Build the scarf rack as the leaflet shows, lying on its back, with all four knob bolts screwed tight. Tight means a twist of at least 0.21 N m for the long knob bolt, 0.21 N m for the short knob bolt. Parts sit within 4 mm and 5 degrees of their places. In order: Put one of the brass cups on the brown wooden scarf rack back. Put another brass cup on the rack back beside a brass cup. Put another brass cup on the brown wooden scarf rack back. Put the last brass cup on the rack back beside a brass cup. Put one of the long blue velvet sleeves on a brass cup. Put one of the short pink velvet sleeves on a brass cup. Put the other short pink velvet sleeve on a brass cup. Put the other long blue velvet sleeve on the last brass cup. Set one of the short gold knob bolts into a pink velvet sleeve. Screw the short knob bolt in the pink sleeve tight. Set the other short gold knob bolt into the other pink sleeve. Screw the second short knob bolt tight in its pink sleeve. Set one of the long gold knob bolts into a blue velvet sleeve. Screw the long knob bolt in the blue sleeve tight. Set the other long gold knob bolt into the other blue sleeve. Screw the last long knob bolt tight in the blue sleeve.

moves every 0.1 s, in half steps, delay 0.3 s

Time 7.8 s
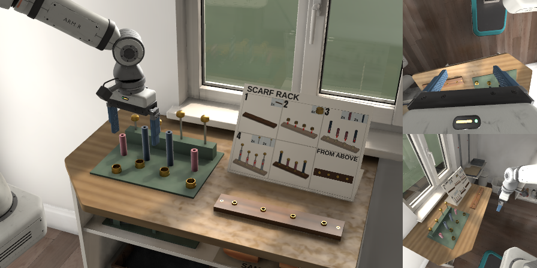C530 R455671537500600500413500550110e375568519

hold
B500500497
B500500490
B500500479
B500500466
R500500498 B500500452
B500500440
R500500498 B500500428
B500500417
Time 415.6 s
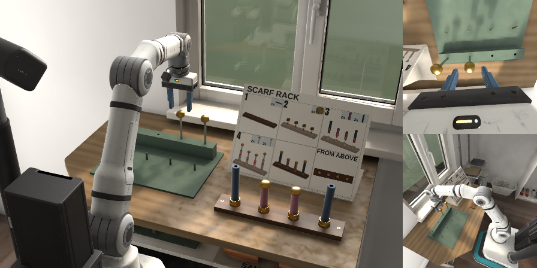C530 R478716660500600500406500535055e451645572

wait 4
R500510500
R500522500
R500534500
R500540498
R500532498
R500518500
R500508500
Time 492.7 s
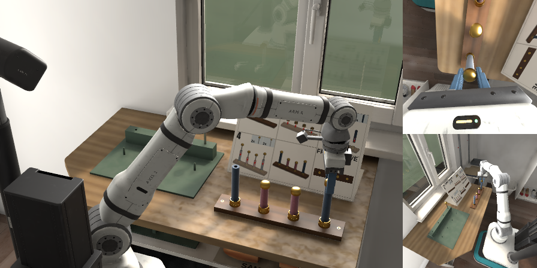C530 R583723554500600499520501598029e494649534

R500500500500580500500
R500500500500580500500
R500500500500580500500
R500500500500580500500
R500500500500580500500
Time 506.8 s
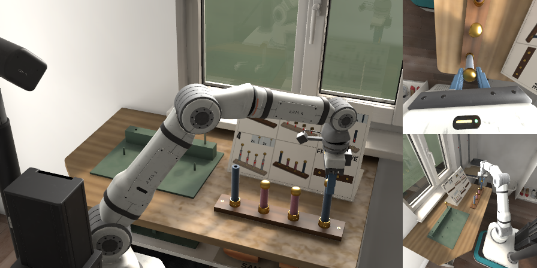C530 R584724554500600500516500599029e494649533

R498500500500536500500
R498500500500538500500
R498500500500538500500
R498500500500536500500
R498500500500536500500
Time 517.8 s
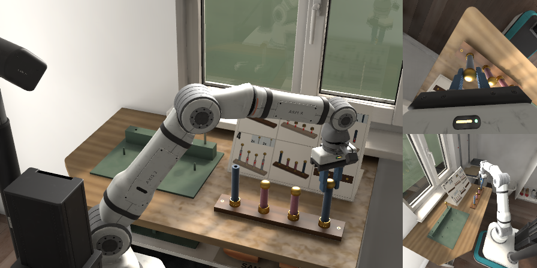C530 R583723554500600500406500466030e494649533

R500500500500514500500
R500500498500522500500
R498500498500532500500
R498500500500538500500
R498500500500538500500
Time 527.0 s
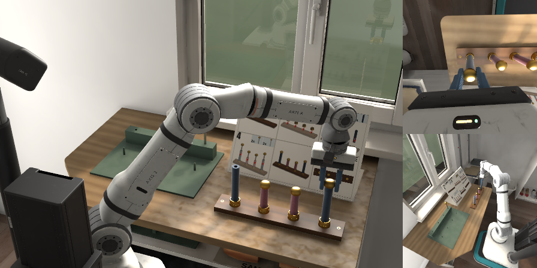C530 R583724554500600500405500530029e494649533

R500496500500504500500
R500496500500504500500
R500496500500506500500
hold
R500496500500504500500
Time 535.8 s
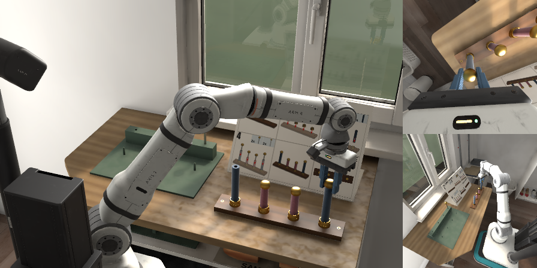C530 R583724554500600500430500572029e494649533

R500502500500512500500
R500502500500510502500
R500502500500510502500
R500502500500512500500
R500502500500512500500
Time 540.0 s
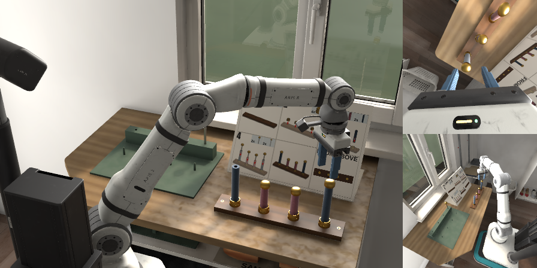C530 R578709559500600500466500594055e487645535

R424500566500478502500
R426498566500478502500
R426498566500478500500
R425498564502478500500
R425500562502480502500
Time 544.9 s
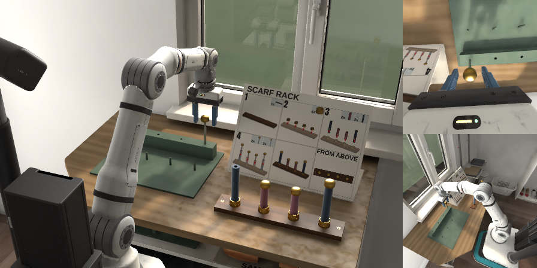C530 R498726652500600499407500536055e459646570

R500500500500500500463
R500500500
hold
hold
hold
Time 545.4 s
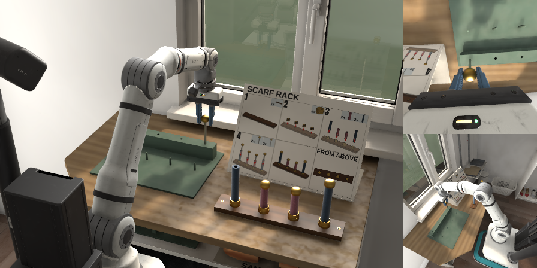C530 R499726651500600499407500536029e459646570

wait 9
R500482500
R500460498
R500436498
R500420496
R501416490
R502424478
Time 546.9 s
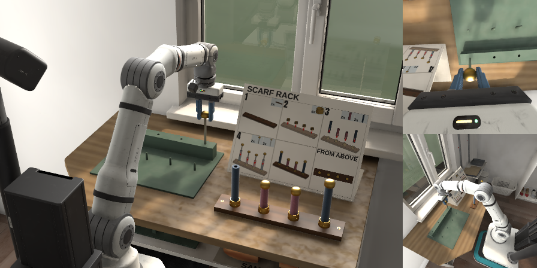C530 R499720651500600499407500536029e459646569

R507438458
R515446443
R516452431
R514454427
R512454427
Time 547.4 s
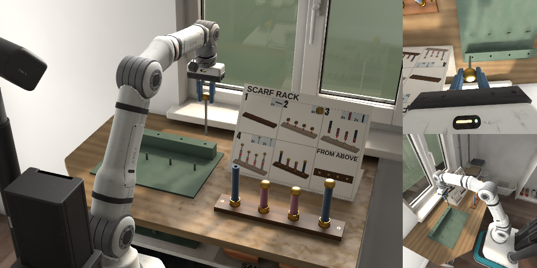C530 R500699643500600500407500536029e457641561

R512454429
R512456427
R514458427
R518466423
R522476422
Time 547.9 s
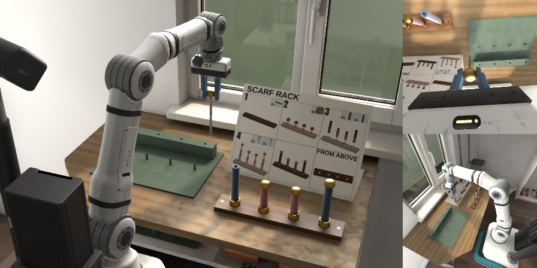C530 R504687623500600500407500536029e453634546

R529486420
R533494420
R535498421
R533496420
R532494422
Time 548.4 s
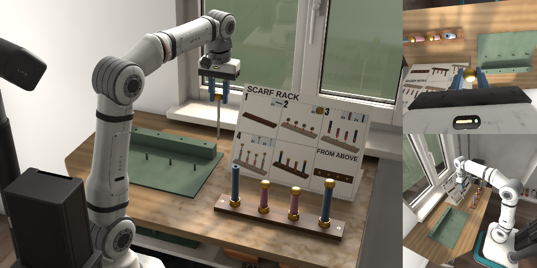C530 R509682604499600500407499535029e449632536

R532496424
R525504436
R518512451
R510520475
R505522492
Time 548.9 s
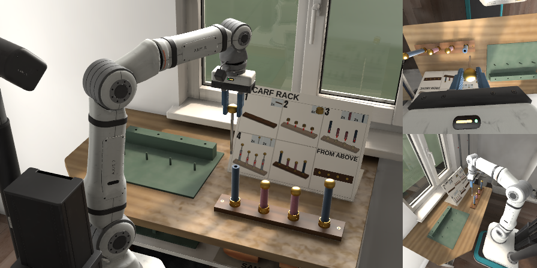C530 R518682584499600500407499536029e445630528

R500514500
hold
hold
R500498500
hold
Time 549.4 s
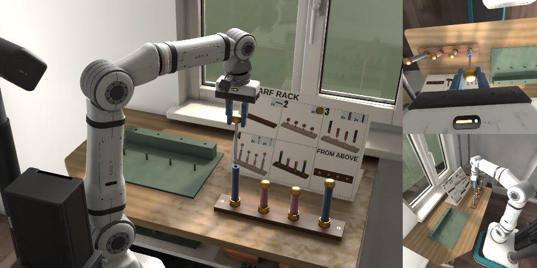C530 R520686579500600499407500536029e444630526

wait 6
R502502500
R504504500
hold
hold
hold
R500500500
R500504500
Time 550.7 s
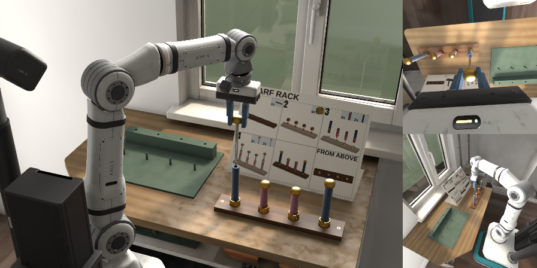C530 R521687579500600499407500536029e444630526

R500506500
R500506500
R502504500
R502504500
R502506500
R500506500
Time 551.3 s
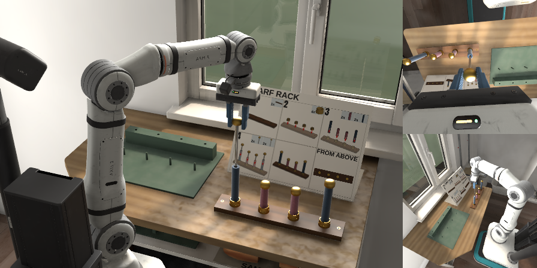C530 R521688579500600499407500536029e444630526

R500508500
R500510500
R500510500
R500510500
R500510500
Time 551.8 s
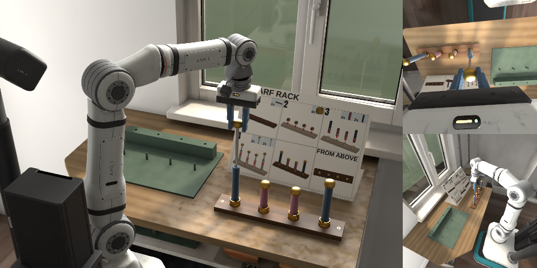C530 R521690579500600499407500536029e445630526

R500510500
R500510500
R500510500
R500510500
R500510500
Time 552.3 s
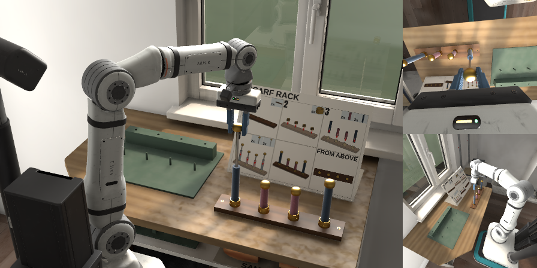C530 R521693579500600499407500536029e445630526

R498510498
R498508498
R500508500
R500510502
R500512502
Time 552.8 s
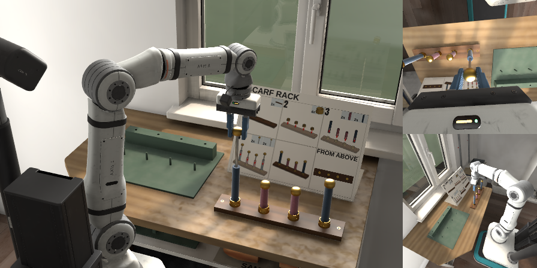C530 R521696579500600499407500536029e445630526

R500510500
R500510500
R498510500
R498510500
R500510500
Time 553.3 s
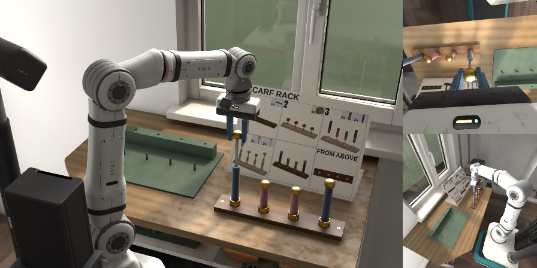C530 R521699579500600499407500536029e445630527

R500510500
R500510500
R500510500
R500510500
R500510498
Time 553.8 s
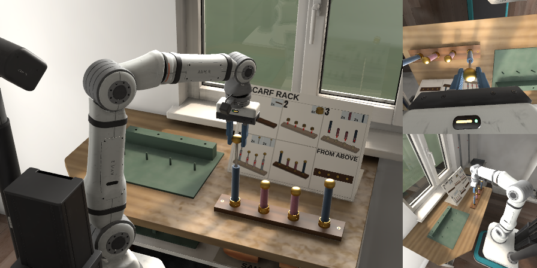C530 R521702579500600499407500536029e445630527

R498510498
R500510500
R500510502
R500510500
R498510498
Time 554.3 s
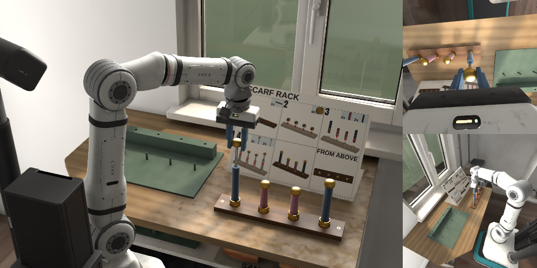C530 R521706579500600499407500536029e446630527

R500510498
R500510500
R500510500
R500510500
R500510500
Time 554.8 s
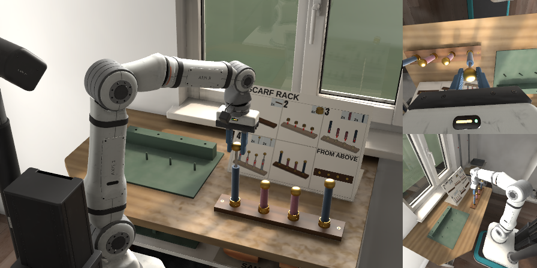C530 R521709579500600499407500536029e446630527

R500510500
R500510500
R500510500
R500512500
R498512498
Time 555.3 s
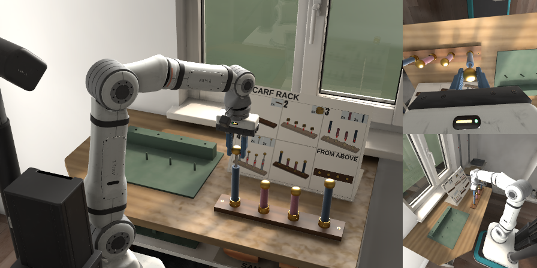C530 R521712579500600499407500536029e447630528

R500510498
R500510500
R500510500
R500510500
R500510500
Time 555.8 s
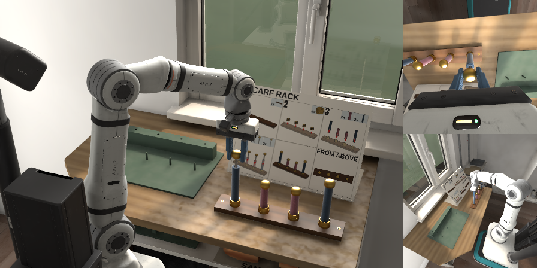C530 R521715579500600499407500536029e447631528

R500510500
R500510500
R500508500
R500504500
R500502500
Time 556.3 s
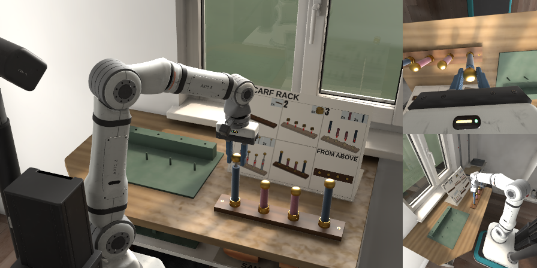C530 R521718579500600499407500536029e448631529

R500504498
R500504498
R500504500
R500504500
R500506500
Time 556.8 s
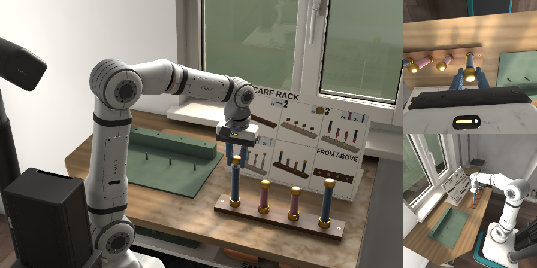C530 R521720579500600499407500536029e449631529

R500504500
R498504500
R498504500
R500504500
R500504500
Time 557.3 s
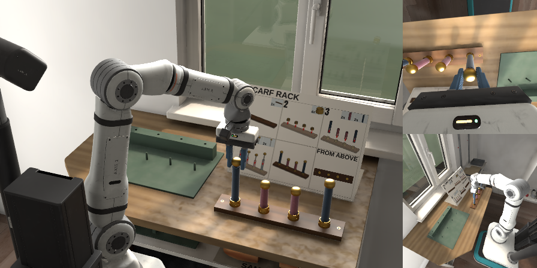C530 R521721579500600499407500536029e449631529

R500504498
R500498500
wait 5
R500498498500500500505
hold
hold
hold
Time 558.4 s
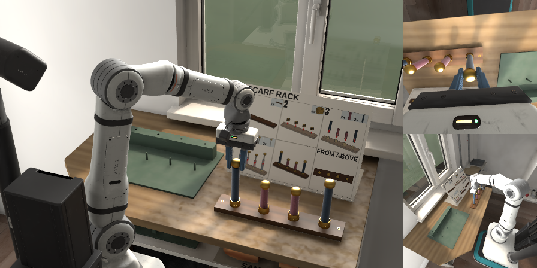C530 R520722579499600499407500536029e449631529

hold
R500498500
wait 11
R500498500500502500500
R500498500500514500500
R500498500500526498500
R500498500500530498500
R500498500500532500500
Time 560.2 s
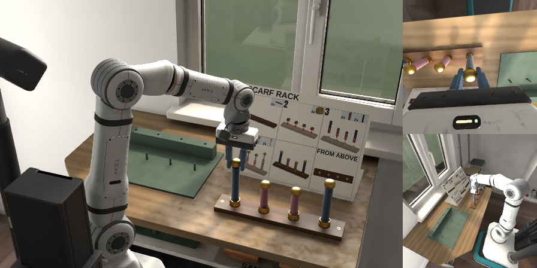C530 R520722579499600499407500537029e449631529

R500498500500532500500
R500498500500530500500
R500498500500530500500
R500498500500532500500
R500498500500532500500
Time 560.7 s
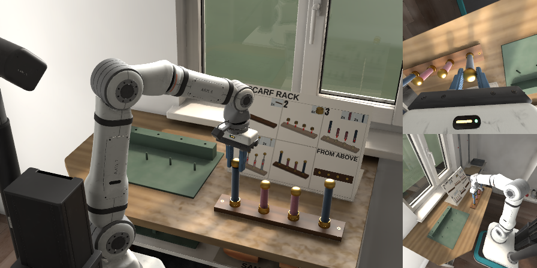C530 R521722579500600500420500560029e449631529

R500498500500530500500
R500498500500530500500
R500498500500530500500
R500498500500530500500
R500498500500532500500
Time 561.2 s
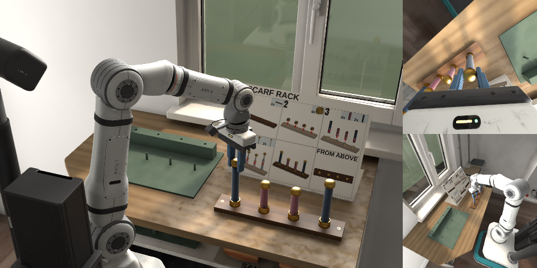C530 R521722579500600500440500580029e449631529

R500498500500532500500
R500498500500530500500
R500498500500530500500
R500498500500528500500
R500498500500516500500
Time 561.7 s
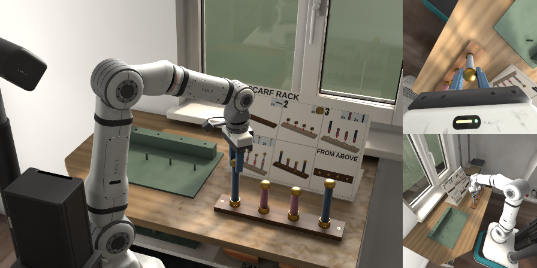C530 R521722579500600500468500595029e449631529

hold
hold
R500498500500508500500
R500498500500534500500
R500498500500560500500
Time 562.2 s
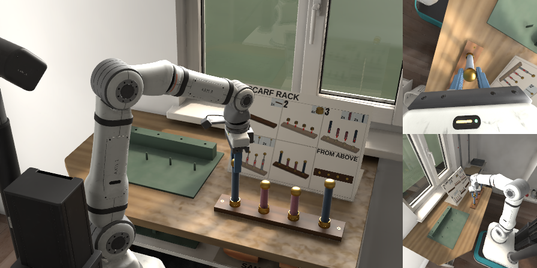C530 R521722579500600500484500599029e449631529

R500498500500572500500
R500498500500576500500
R500498500500576500500
R500498500500574500500
R500498500500574500500
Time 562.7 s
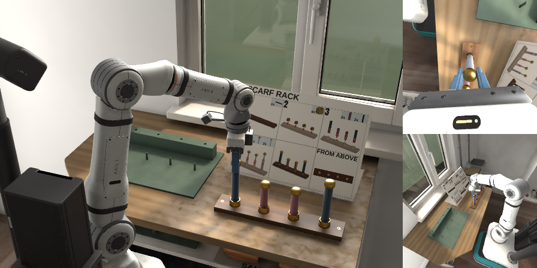C530 R521722579499600500521500598029e449631529

R500498500500574500500
R500498500500574500500
R500498500500574500500
R500498500500574500500
R500498500500574500500
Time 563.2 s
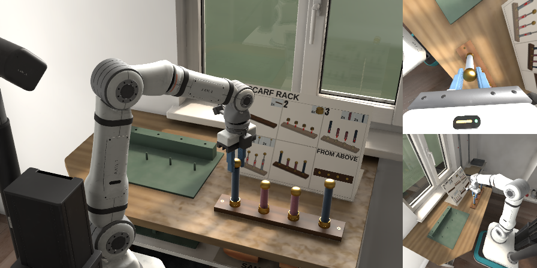C530 R521722579500600500579500561029e449631529

R500498500498574500500
R500498500498576500500
R500498500500568500500
R500498500500540500500
R500498500500514500500
